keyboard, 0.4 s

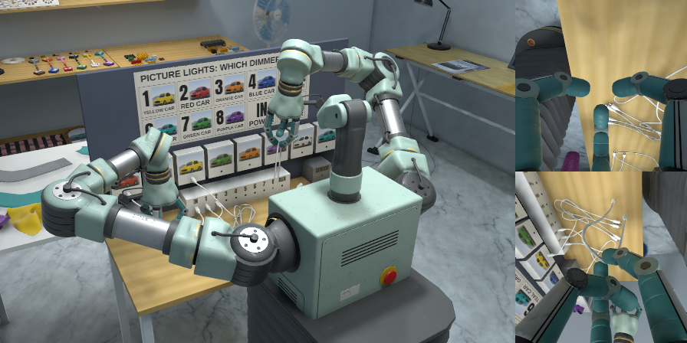R 60 567 1247, -13 98 17, -27 13 -95, 16, tips 0 28 102, 9 4 147, -9 5 147. L -242 757 1105, 0 100 0, -83 0 56, 28, tips 0 22 132, 19 -11 133, -19 -11 132. Base. Camera 924, 0 47 88, 100 0 0

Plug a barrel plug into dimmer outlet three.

R> x3
